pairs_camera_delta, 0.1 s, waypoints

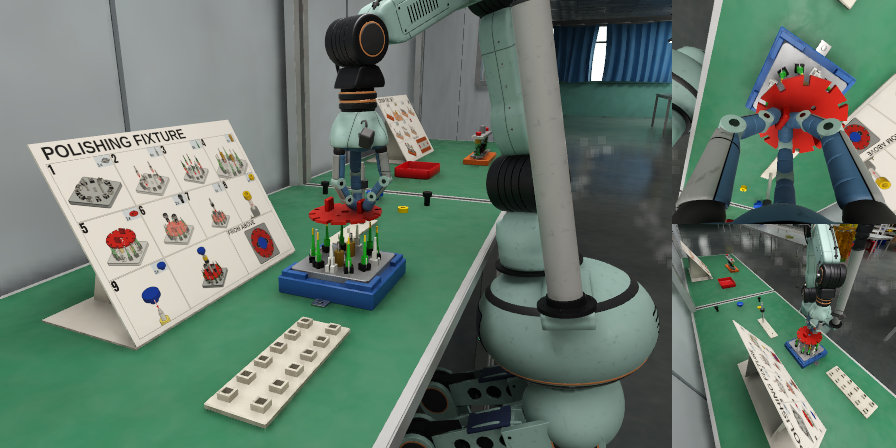R 39 -36 815, 3 96 28, -91 -9 41, 3, tips 0 -12 146, 4 6 145, -7 6 145. Base. Camera 347, 0 -96 -29

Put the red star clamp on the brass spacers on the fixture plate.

position x=+0 y=+15 z=+4 rotation rx=-0.1 ry=-0.1 rz=+0.1 grip=-2 thumb thumb_x=+0 thumb_y=+17 thumb_z=-10 index index_x=-14 index_y=-12 index_z=-11 middle middle_x=+15 middle_y=-11 middle_z=-11 | base forward=+0 left=+0 turn_left=+0.0
